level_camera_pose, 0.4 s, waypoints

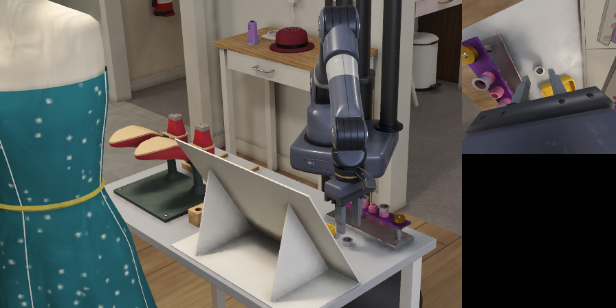R 225 808 1429, 0 100 1, -78 1 -62, 40. Camera 1663, -2 40 92, 100 6 0
R556702607500600501422501438040

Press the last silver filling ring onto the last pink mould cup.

R556703607500600500422500438040
